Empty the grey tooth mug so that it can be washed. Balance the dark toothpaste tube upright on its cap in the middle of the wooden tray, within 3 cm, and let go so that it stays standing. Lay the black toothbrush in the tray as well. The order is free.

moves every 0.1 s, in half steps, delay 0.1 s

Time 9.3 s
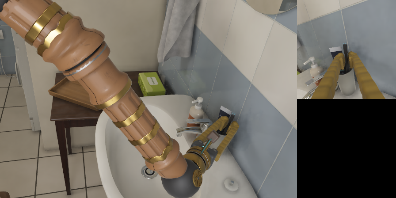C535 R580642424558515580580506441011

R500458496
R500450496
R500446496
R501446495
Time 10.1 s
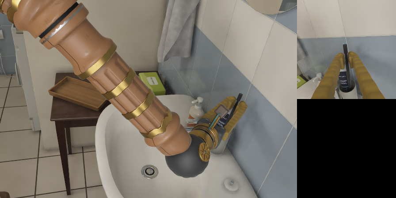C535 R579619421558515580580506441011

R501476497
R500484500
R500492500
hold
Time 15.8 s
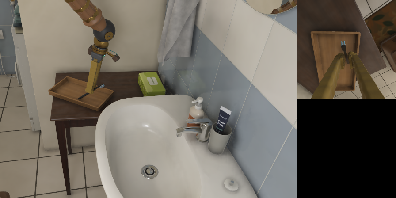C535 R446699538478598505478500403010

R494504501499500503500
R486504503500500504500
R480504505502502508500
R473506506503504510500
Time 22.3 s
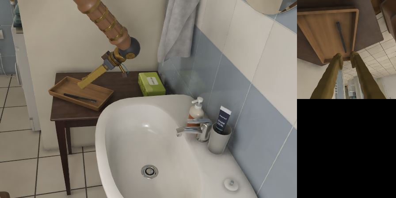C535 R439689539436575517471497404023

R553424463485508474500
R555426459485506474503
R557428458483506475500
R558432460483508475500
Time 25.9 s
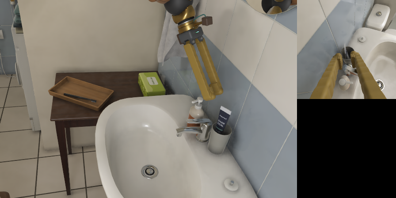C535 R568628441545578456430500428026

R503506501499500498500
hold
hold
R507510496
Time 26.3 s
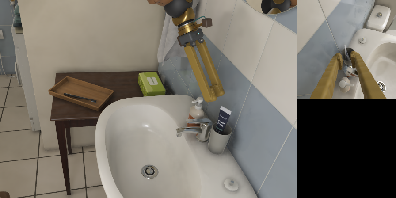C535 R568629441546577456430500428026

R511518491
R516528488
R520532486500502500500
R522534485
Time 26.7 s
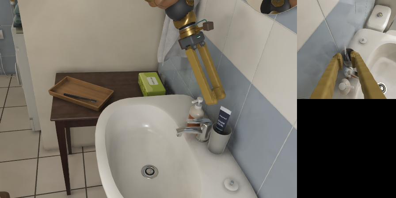C535 R571633438545577456430500429026

R522534485
R522534485
R521536484500502500500
R521534484
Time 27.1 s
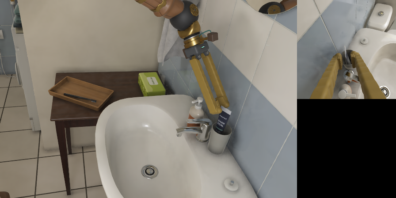C535 R575639435545577455430500429026

R519532485
R516528488
R513522490
R509512495
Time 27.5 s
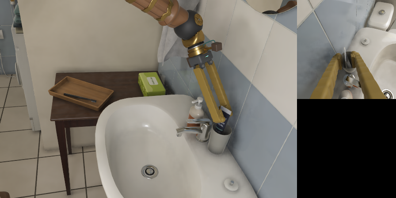C535 R578645432545577455429500430026

hold
hold
hold
R503504501500502500482
hold
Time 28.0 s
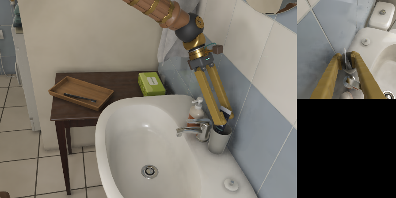C535 R579645432545577455429500430026

hold
hold
hold
hold
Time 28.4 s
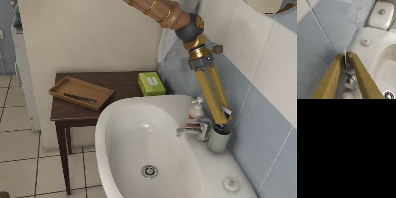C535 R579646432545577455428500430008

R503504501500500500497
hold
hold
hold
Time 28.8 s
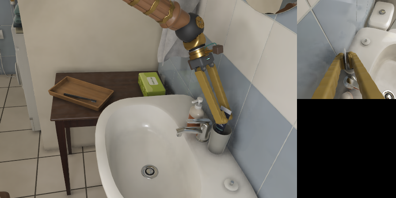C535 R579646432545577455428500430008

R502496499
R502488499
R502478499
R503472501
R503462501
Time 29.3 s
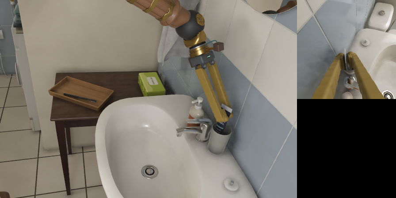C535 R579640432545577455429500430008

R503456498
R503452498
R503452498
R502452499
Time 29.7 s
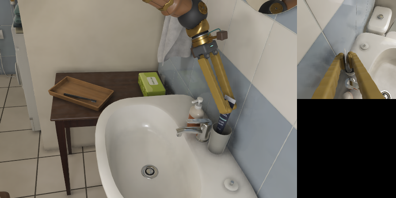C535 R579630431545577455429500430008

R502452499
R504454500
R503454498
R502458499
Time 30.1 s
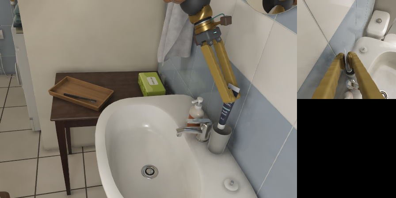C535 R579620431545577455429500430008

R502466499
R503478501
R504484500
hold
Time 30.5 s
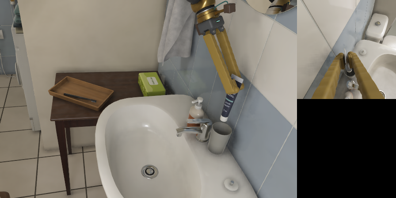C535 R579612431545577455428500430008

hold
hold
hold
R495502499498498501500
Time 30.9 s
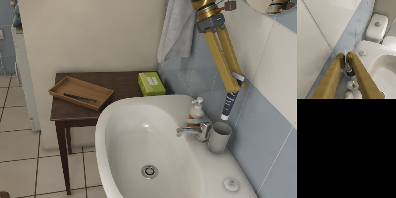C535 R579612430545577455428500430008

R485500497
R477496497500498500500
R471496493500496500500
R461494492501494502500
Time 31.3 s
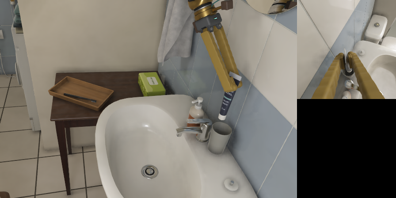C535 R574610429546577455430500428008

R452494493501494502500
R444492490501494502500
R437494490501494502500
R432494490501492502500
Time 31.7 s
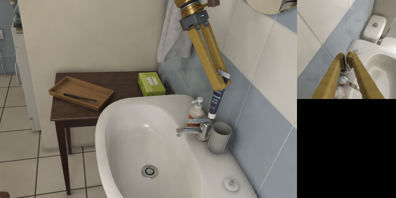C535 R563609428548577457433500425008

R430494494501492502500
R432498497501492502500
R436502502501490502500
R439506510499488503500
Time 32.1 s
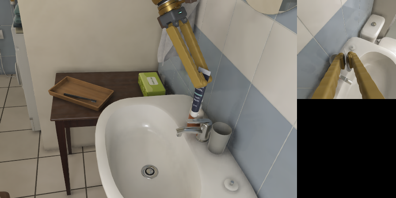C535 R548607427551577461439501421008

R439506518499486503500
R439508526501486502500
R439510530502486503500
R439512535500486504500
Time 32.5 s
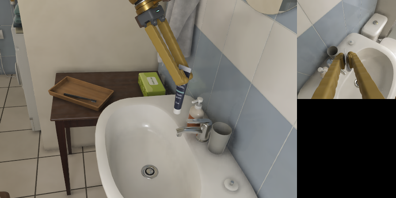C535 R532608432555577467449500414008

R439514542501486502500
R436516550501486502500
R438514553501486502500
R439516558501486502500
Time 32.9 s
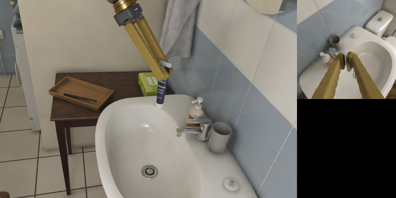C535 R518611442559576473458500409008

R438516561502486503500
R440518564502486503500
R442522568501486502500
R441522570501486502500
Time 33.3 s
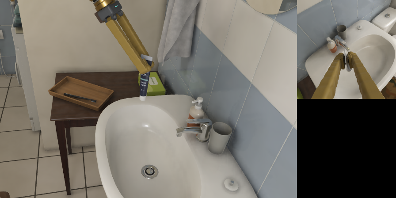C535 R506613454561577479467500406008

R441520570502486503500
R442522572502484503500
R443524574501484502500
R443524574501484502500
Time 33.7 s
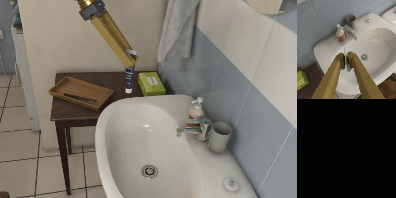C535 R491618472563576486478500402008

R444524571501486502500
R446526570502486503500
R448526571502484503500
R450526570501484502500
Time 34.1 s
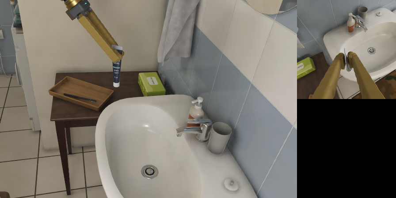C535 R480622486564577492487500401008

R451526567501484502500
R455526562501486502500
R457528561501486502500
R457530561502484503500
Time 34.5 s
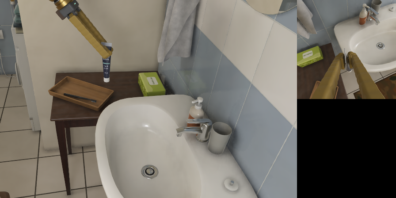C535 R470627500564576498498499400008

R457530561502484503500
R456532564501486502500
R457536566501486502500
R459540565501484502500
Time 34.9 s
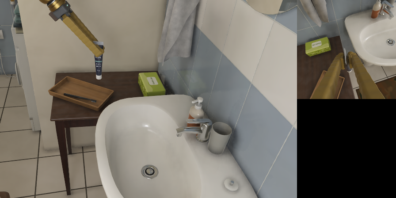C535 R459634516564577506510499400008

R457542566501484502500
R459544565503486501500
R459548565503486501500
R460552564501484502500
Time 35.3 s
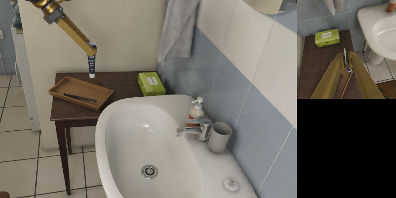C535 R449643530563577512520500402008

R463550560501484502500
R465554556501484502500
R468556553501486502500
R471558551501486502500
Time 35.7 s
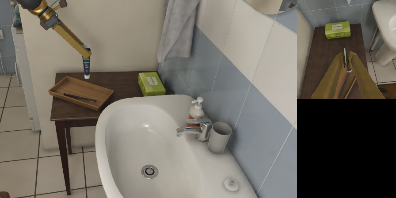C535 R441655543561577519530499405008

R475556544501486502500
R479556535501488502500
R483554530501492502500
R488552523501494502500
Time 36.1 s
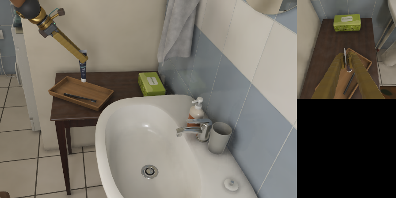C535 R436666551559577523538499407008

R491548517
R494544513501496502500
R495536512
R498528508502496499500
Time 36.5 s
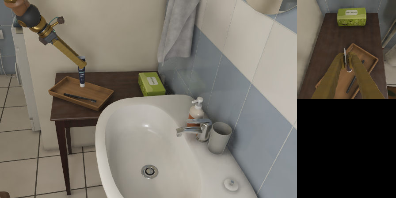C535 R434674554558577525540500408008

R499522505
R499512503
hold
hold
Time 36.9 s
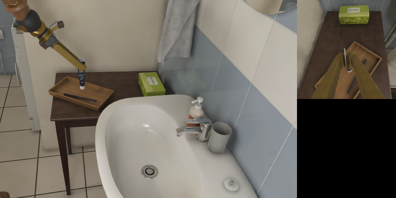C535 R434678555558577526541500409008

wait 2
R502506499
R502510499
R501512502
R501514502
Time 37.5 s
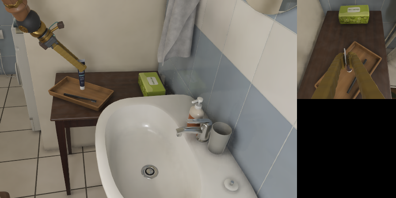C535 R434678555558577526541500409008

R502514499
R502516499
R500516500
R500514500
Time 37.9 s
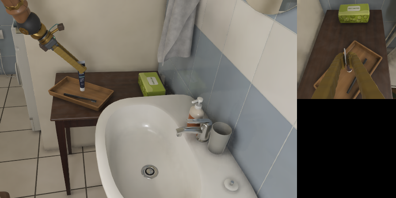C535 R434681555558577526541500409008

R502514499
R502514499
R500514500
R501510502
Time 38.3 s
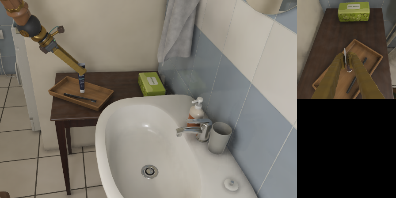C535 R433684555558577526541500409008

R503508501
R502506499
R502506499
R503506501
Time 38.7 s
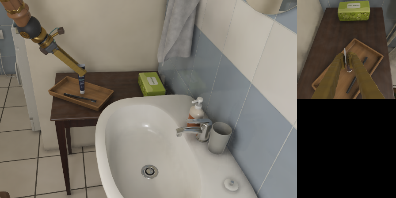C535 R433685555558577526541500409008

R503506501
hold
hold
R502506499
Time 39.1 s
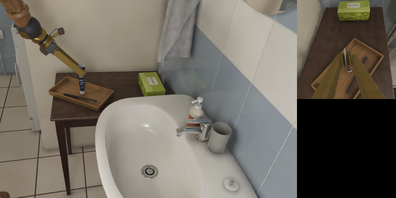C535 R434685555558577526541500409008

hold
hold
R501504502
R501506502
hold
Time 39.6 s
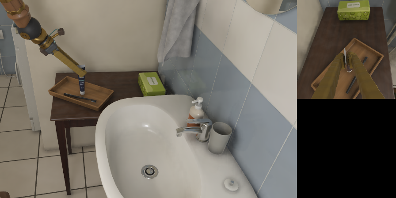C535 R433686555558577526541500409008

R503506501
hold
R500506500
hold
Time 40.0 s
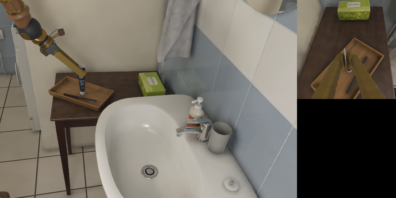C535 R433686555558577526541500409008

hold
R503504501
R503506501
hold
R502502499
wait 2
R501504502
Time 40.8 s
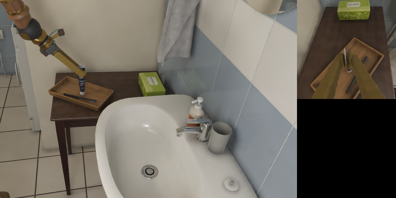C535 R434686554558577526541500409008

hold
hold
R502504499500500500505
hold
R503504501498500501504
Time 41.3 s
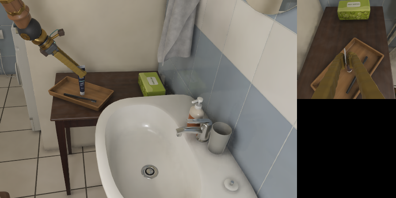C535 R433687555558577526541500409008

R501504502
R500502500500500500503
hold
R503504501500500500511
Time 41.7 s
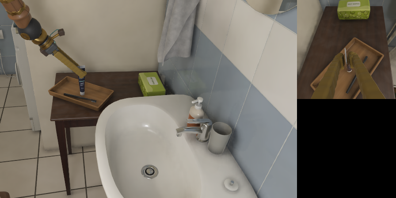C535 R433686554558577526541500409013

hold
hold
hold
R500502500500500500513
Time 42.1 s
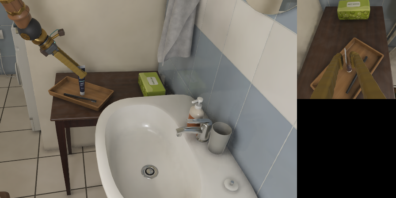C535 R434687555558577526541500409024

hold
hold
R503504501
R503504501501500502514
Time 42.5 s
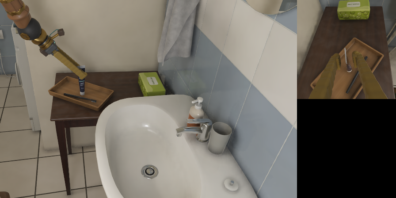C535 R433686555558577526541500409037

hold
R503504501500500500500
hold
hold
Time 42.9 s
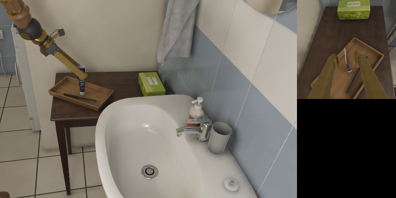C535 R434687555558577526541500409051

R500502500
hold
hold
R496494498500500500505
